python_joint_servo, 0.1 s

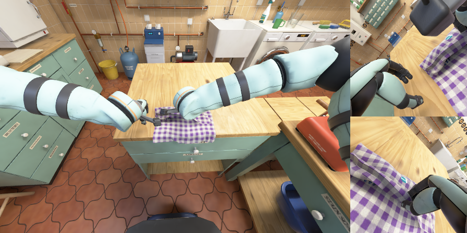R joints 121 46 -106 111 88 -85 139, 549 -71 849, 0 0 -100, 97 -25 0, 0, tips 13 39 102, 16 47 104, 3 46 104. L joints 118 59 -99 128 76 -88 132, 522 95 891, 14 0 -99, -99 -1 -14, 40, tips 13 -13 104, 18 -65 105, 3 -66 105. Torso joints 142. Base. Head -3 34. Camera 219 -4 1246, 64 -4 -76, -5 -100 1
right.servo_j([2.105, 0.802, -1.853, 1.944, 1.528, -1.482, 2.423])
right.gripper.move(0.000)
right.move_thumb(0.013, 0.039, 0.102)
right.move_index(0.016, 0.047, 0.104)
right.move_middle(0.003, 0.046, 0.104)
left.servo_j([2.060, 1.028, -1.735, 2.227, 1.323, -1.529, 2.302])
left.gripper.move(0.040)
left.move_thumb(0.013, -0.013, 0.104)
left.move_index(0.018, -0.065, 0.105)
left.move_middle(0.003, -0.066, 0.105)
torso.move(0.142)
base.move(0.000, 0.000, 0.000)
head.move(-0.052, 0.600)

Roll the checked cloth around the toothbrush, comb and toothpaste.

right.servo_j([2.114, 0.821, -1.849, 1.981, 1.486, -1.483, 2.422])
right.move_thumb(0.016, 0.056, 0.094)
right.move_index(0.016, 0.034, 0.099)
right.move_middle(0.003, 0.041, 0.101)
left.move_index(0.018, -0.066, 0.105)
head.move(-0.052, 0.602)
